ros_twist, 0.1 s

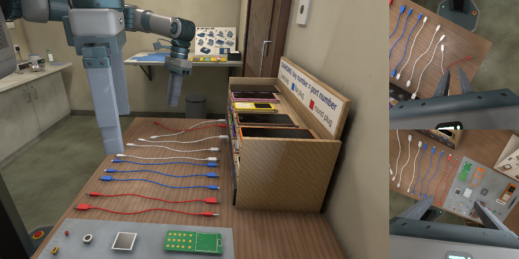R 465 -355 253, 0 0 -100, 0 -100 0, 128. L 593 130 105, -20 -10 -98, -36 93 -2, 26. Camera 524 -717 416, 16 88 -45, 98 -18 0

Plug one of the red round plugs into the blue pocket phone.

right_twist: {linear: {x: 0.000, y: 0.000, z: 0.000}, angular: {x: 0.00, y: 0.00, z: 0.00}}
right_gripper: {position: 0.128}
left_twist: {linear: {x: -0.042, y: 0.020, z: -0.023}, angular: {x: 0.06, y: -0.03, z: -0.77}}
left_gripper: {position: 0.026}
